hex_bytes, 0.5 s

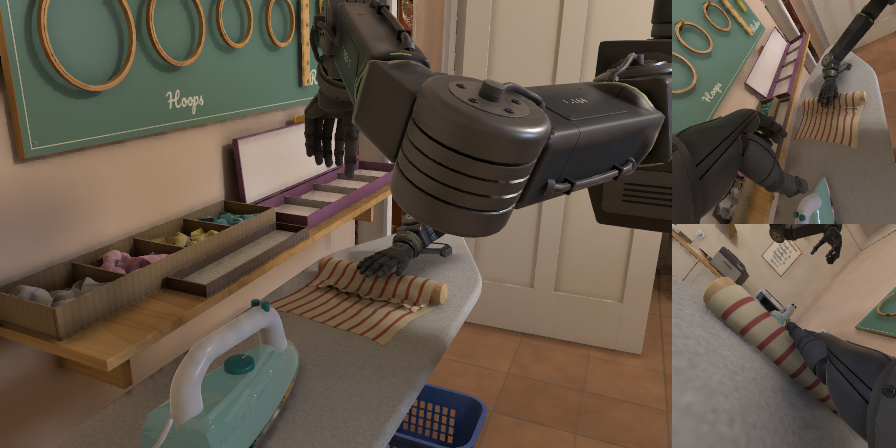R 103 496 1093, -30 83 -47, -45 -56 -69, 24, tips 45 88 62, 23 121 81, 4 129 86, -14 121 82, -34 103 71. L 7 161 779, 0 100 0, 25 0 -97, 60, tips 13 -3 105, 18 -76 106, 3 -76 105, -11 -76 102, -24 -78 91. Base. Camera 1366, 0 30 95, 100 0 0

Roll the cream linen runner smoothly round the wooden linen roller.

80371E766800800800B0A81C7F48028008008008008008008008008008008008008008008008008008003F6800800800800800800800800800800800800800800800800800800
